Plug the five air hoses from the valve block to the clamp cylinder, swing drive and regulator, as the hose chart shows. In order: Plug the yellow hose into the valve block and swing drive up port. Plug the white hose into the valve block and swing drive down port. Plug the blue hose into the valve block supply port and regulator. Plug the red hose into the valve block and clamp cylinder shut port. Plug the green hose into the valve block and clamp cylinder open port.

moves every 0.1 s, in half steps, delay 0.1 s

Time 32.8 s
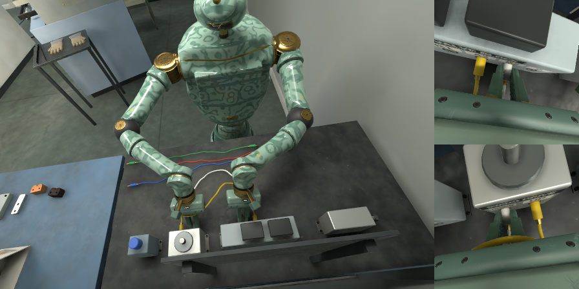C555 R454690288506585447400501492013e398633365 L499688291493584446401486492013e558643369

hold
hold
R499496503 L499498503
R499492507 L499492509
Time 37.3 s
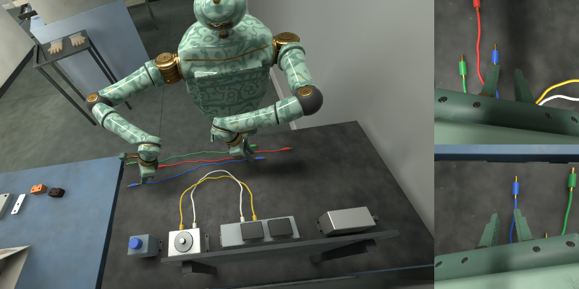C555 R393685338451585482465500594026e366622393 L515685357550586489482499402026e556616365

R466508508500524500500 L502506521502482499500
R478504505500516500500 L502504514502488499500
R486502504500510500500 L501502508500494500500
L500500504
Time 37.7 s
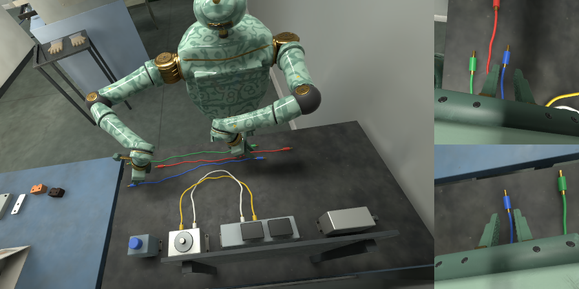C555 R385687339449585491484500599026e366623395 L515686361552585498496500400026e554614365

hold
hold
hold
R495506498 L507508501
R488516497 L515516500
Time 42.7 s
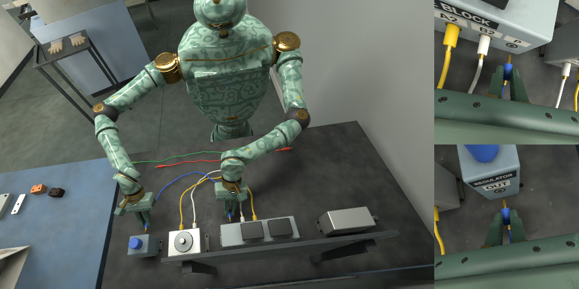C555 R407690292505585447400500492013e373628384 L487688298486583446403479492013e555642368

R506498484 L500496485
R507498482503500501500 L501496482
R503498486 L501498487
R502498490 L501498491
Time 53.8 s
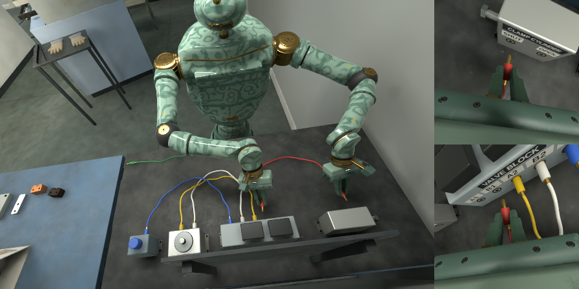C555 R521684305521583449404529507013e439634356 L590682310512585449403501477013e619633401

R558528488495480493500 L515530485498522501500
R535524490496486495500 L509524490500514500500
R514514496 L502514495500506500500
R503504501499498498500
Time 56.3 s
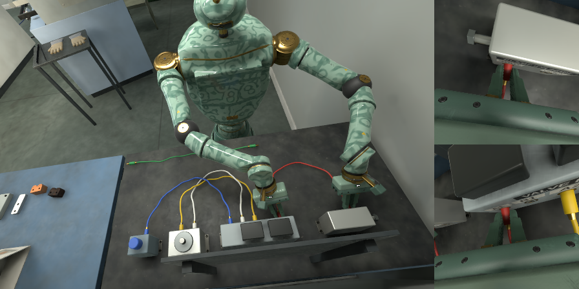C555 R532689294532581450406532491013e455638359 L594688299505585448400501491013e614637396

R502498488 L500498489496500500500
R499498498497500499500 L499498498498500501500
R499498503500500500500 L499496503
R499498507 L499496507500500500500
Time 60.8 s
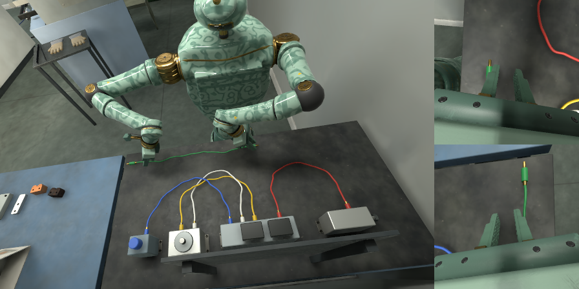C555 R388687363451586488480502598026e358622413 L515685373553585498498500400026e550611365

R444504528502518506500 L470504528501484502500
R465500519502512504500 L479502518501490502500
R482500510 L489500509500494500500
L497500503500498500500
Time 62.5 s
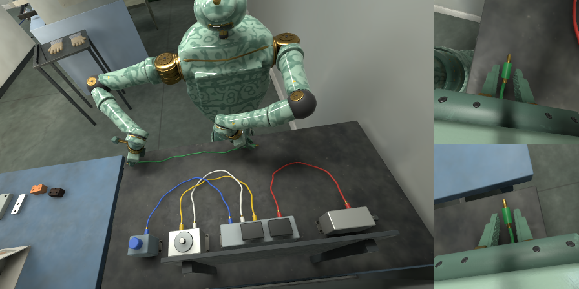C555 R370697367448585496491500600026e357622421 L517697378552585504507500400026e552619364

hold
L500502500
R500500500500500500474 L500502500500500500474
hold
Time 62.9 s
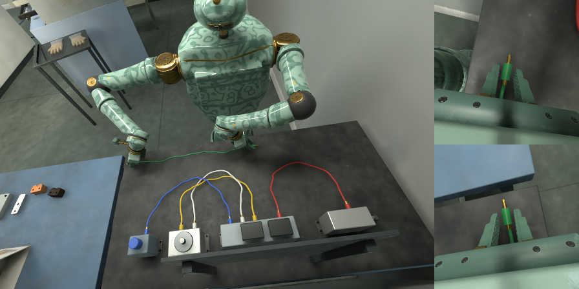C555 R370699367448585496491500600026e357622420 L517698378552585504507500400026e552620364

hold
hold
hold
R503494497 L502496499
R506488493499498498500 L502488495501502502500
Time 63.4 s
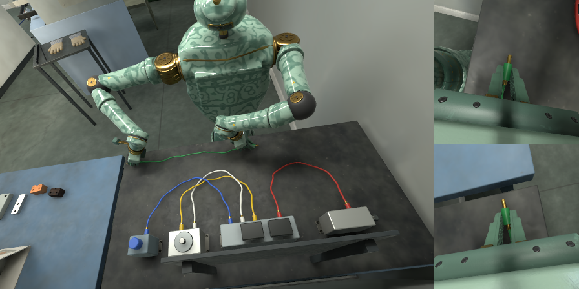C555 R370699367448585496491500600013e357622420 L517698378553585504507500400013e552620364

R516478476497494499500 L507478475501508502500
R526472454497488499500 L513472453500514500500
R540474431499480498500 L520472429500518500500e533488501
R550476414498476496500 L524474414500524500500e536498502
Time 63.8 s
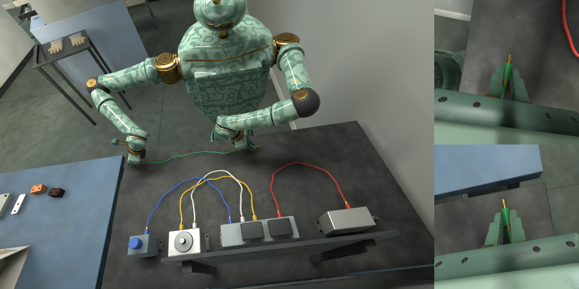C555 R373695362449586492486501599013e357622417 L519694373552585501502500400013e555617364

R554478408497474497500 L526478408499526498500e536504502
R555480409497474497500e525494431 L526478407497526499500
R556478407496474495500e529490431 L525478405498526501500
R556476407496474495500 L525478405498526501500
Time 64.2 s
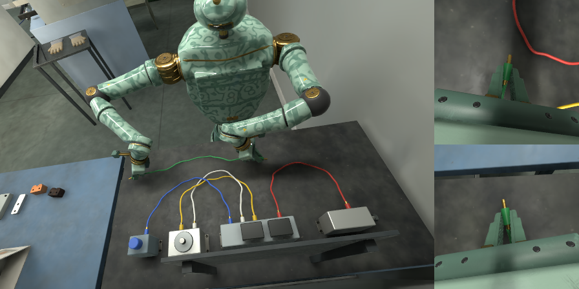C555 R384691342453586482468502595013e362622402 L524689353552585492484501401013e563618365

R555478409497474497500 L526480407498526501500
R555480409495474498500 L526478407498526501500
R558480412494474496500 L525478411497528499500
R563480417496472495500 L525480416497528499500
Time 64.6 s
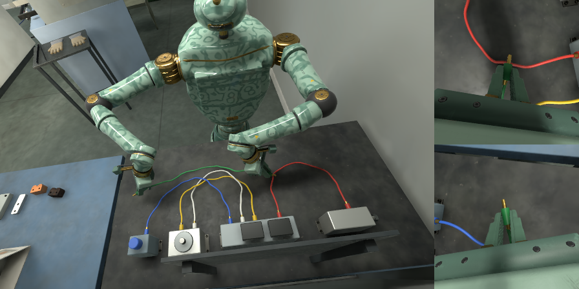C555 R397686319460587471449506586013e372621385 L530683330548586481463501407013e570623366

R571486437497472497500 L530486433498526501500
R585492460497474497500 L535490455498526501500
R598494480496474495500 L537494474498528501500
R606496494496474495500 L538498486500528500500
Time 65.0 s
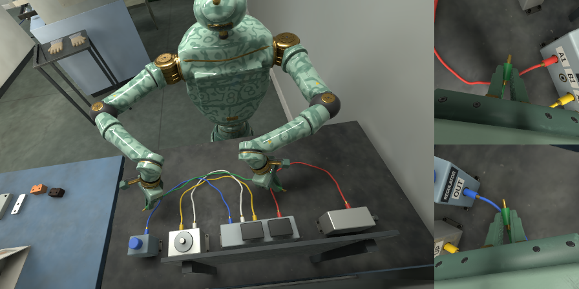C555 R414683307469587462433509574013e380622375 L537681317544585472445500416013e577628368

R608498500497474497500e542498465 L540500492500526500500e551524522
R610500499497474497500e547498463 L541500494500526500500
R610498499498474494500 L540500492498526501500
R609500501498474494500 L540500492500524500500
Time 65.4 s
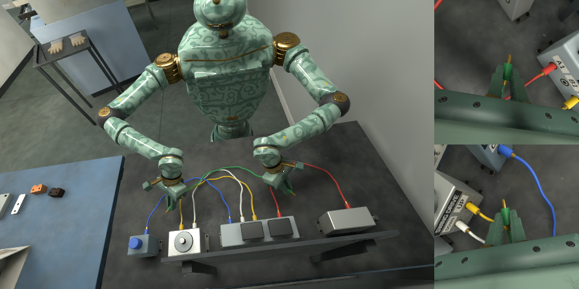C555 R434683306478587455421511561013e388622369 L544681315538585465431500427013e586631372

R608500500497474497500 L540498492500524500500
R610498499497474497500 L540498492500526500500
R610496499498474494500 L541500494500526500500
R609498501498474494500 L541500494500526500500
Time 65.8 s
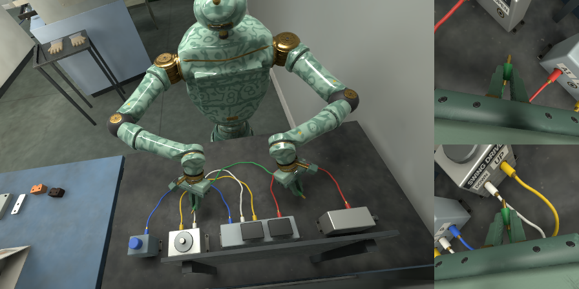C555 R458683305489586451412514544013e400624362 L553681313531585458419500442013e596634377

R609500501497474497500 L539498494499526503500
R609498501497474497500 L539500494501526502500
R609496501496474495500 L538498493500526500500
R608498500496474495500 L538500493500526500500
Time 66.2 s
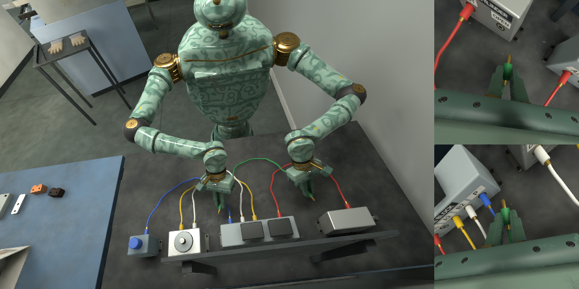C555 R485683305503586448404517524013e418626356 L563681311520585452408500461013e607635386

R608500500496474495500 L539502494498526501500
R607504500498474494500 L540504492498524501500
R598514495497474497500 L537514489500524500500
R585526490497476497500 L531526485500524500500
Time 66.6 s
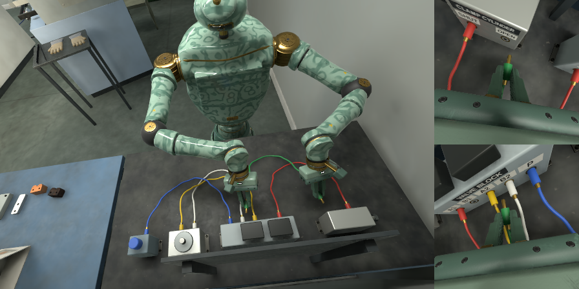C555 R506683304514585448402520507013e430629355 L570681309512585449403500477013e612636392

R560528488497482497500 L522528484500518500500
R535524491498488496500 L513524490500512500500
R515512494498494496500 L505514496
R504504498
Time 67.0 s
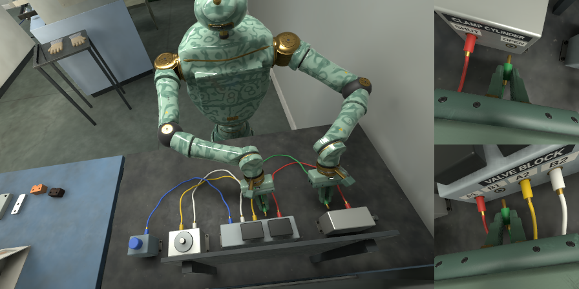C555 R520689302522584450403521493013e441634356 L575687306505585448400500491013e613638394

hold
hold
hold
R496498491 L499498492
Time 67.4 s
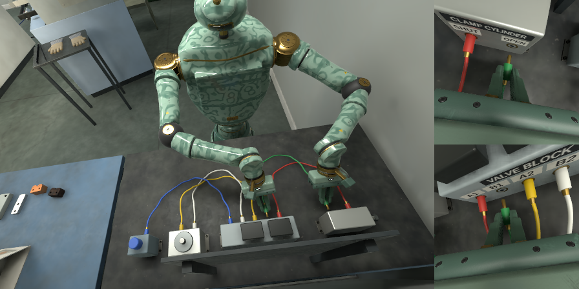C555 R521690302523583450403522492013e441634356 L576688306505585448400500491013e613638395

R497498484 L500496485
R499500483 L499498483
R499500487 L499498487
R501498491 L501498491
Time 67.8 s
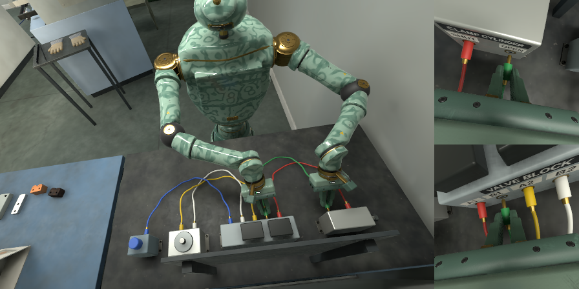C555 R520690298523583450403522492013e442634356 L576688303505585448400500491013e612638393

R501498491 L501498493
R501498493 L501500491
R500498489 L500498489
R500498485498500501500 L501498487
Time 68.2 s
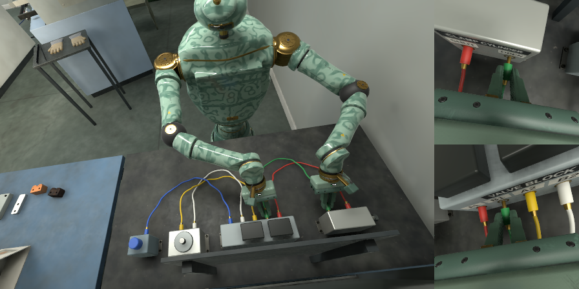C555 R521690297523583450403522492013e444635356 L576688301505585448400500491013e611639391

R500498480 L500498480498502501500
R500500474496500500500 L502498475496502500500
R500500474 L502498475494500501500
R501500471493502499500 L502498473
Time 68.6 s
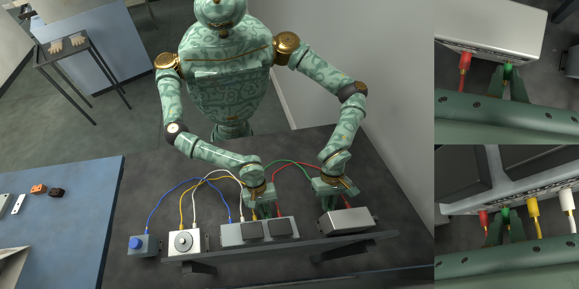C555 R521690294523583450403522491013e446635357 L576688299504585448400500492013e609639390

R501500471 L502498473493500499500
L500498480
hold
R500498489497500499500 L500498489496500502500
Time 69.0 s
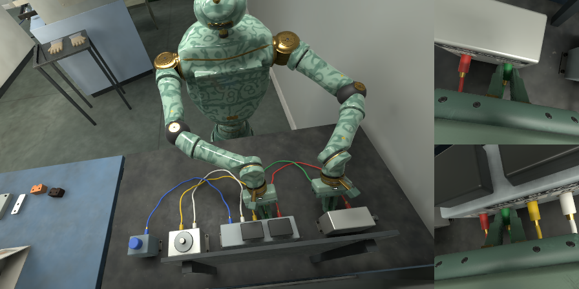C555 R521690293523583449403522491013e447635357 L576688298505585447400501492013e608639389

R497498497500500500500e493490499 L499498498498500501500
R497498503e493490499 L499496503
R496498506 L498496505500500500500
R496498506 L498496505
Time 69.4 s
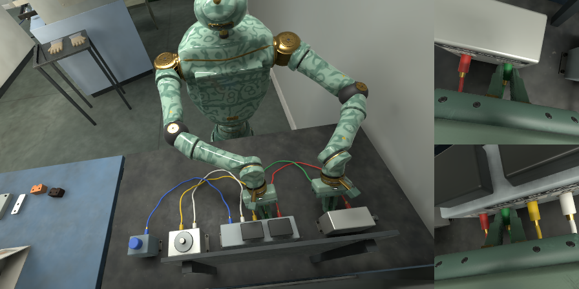C555 R521690293523583449403522491013e446634356 L576688298505585447400500492013e609639390

hold
hold
R499496503500500500500 B500500500
hold
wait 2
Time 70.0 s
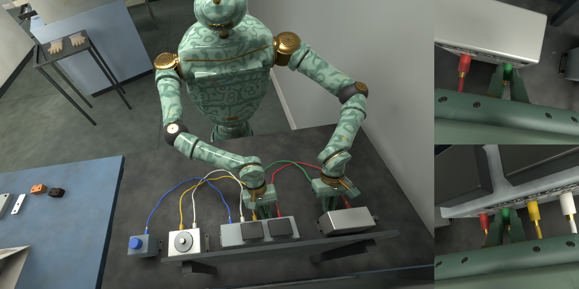C555 R521690293524583449403522491013e446634356 L576688298505585447400500491013e609639390

R497496503500500500513 L498496505500500500512
hold
hold
R501500502
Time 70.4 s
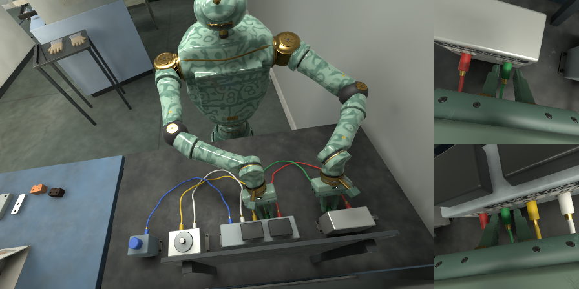C555 R521689294524583449403522491026e445634356 L576687298505585447400500491025e609638390

R501500502 L499498503
R497494508 L499492507
R492482517 L499482513500500500503
R489472524500502500503 L501470523
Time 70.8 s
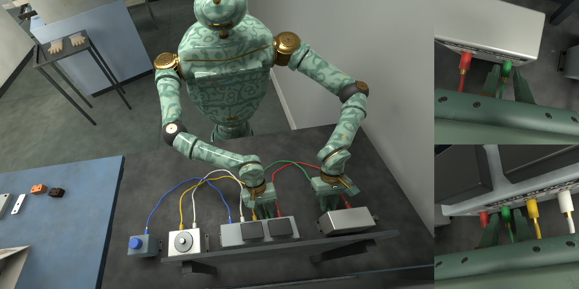C555 R520688295524583449403522491026e445633356 L576686299505585447400500492025e610638390

R485460532500502500510 L504460535501500502509
R480448545 L508450549
R475442558502500499512 L511442561500500500512
R472440566 L513440571
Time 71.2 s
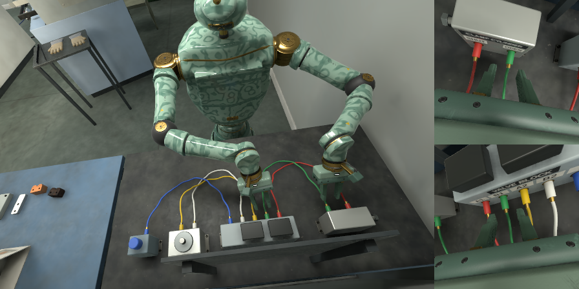C555 R517679303523583449403522492048e437629355 L577677308504585447400500492048e615634395

R471444569501500502509 L515442572502500499509
R474452561 L514452564
R479460548501500502503 L513460551503500501503
R485472532 L509474535
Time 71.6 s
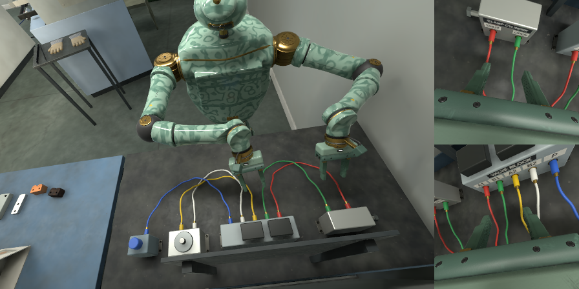C555 R511668316523583449403522492060e428621354 L580666322505585447400500492060e623628405

R491484519 L504484520
R497492508 L501494508500500500500
hold
L501500502
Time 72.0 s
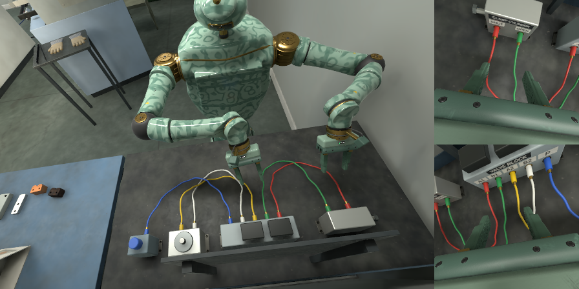C555 R509665320523583449403522492060e425618354 L581663326504585447400500492060e625626409

hold
hold
hold
hold
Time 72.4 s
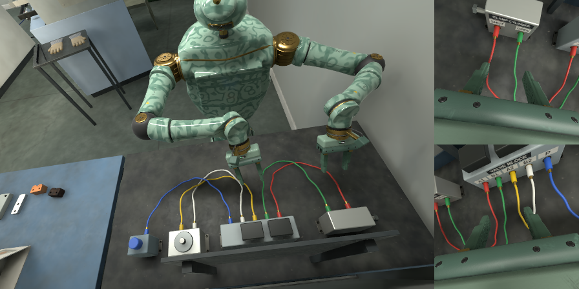C555 R509665320523583449403522492060e425618354 L581663326504585448400500492060e625626409

hold
hold
hold
hold
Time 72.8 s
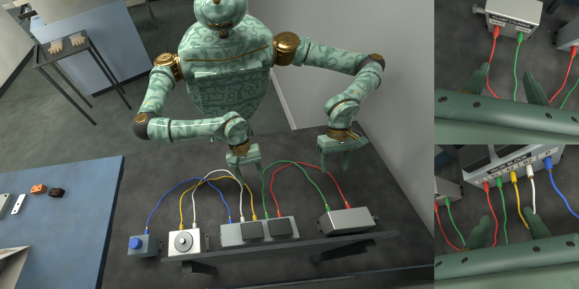C555 R509665320523583449403522492060e425618354 L581663326504585448400500492060e625626409

done
